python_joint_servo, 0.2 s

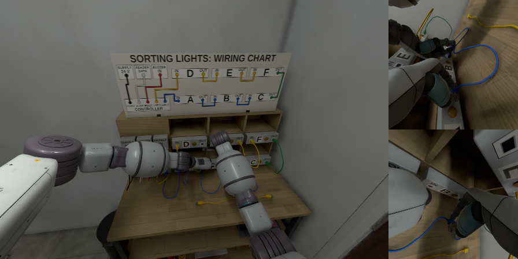R joints 52 5 -16 80 -16 -108 17, 770 -218 76, -40 -27 -87, 88 -38 -28, 4, tips 20 39 153, 25 71 155, 9 56 80. L joints 96 26 -112 85 30 -17 20, 820 -51 54, 58 2 -82, -21 97 -13, 1, tips 22 -41 153, 26 -71 155, 9 -55 79. Torso joints 540. Base. Head 0 29. Camera 156 0 695, 88 0 -48, 0 -100 0
right.servo_j([0.908, 0.083, -0.283, 1.390, -0.276, -1.888, 0.299])
right.gripper.move(0.004)
right.move_thumb(0.020, 0.039, 0.153)
right.move_index(0.025, 0.071, 0.155)
right.move_middle(0.009, 0.056, 0.080)
left.servo_j([1.672, 0.458, -1.963, 1.489, 0.527, -0.305, 0.348])
left.gripper.move(0.001)
left.move_thumb(0.022, -0.041, 0.153)
left.move_index(0.026, -0.071, 0.155)
left.move_middle(0.009, -0.055, 0.079)
torso.move(0.540)
base.move(0.000, 0.000, 0.000)
head.move(-0.001, 0.501)

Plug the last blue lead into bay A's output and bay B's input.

right.gripper.move(0.000)
right.move_thumb(0.022, 0.047, 0.151)
right.move_index(0.025, 0.065, 0.153)
left.servo_j([1.672, 0.457, -1.964, 1.489, 0.527, -0.304, 0.348])
left.gripper.move(0.002)
left.move_thumb(0.022, -0.040, 0.153)
left.move_index(0.026, -0.072, 0.155)
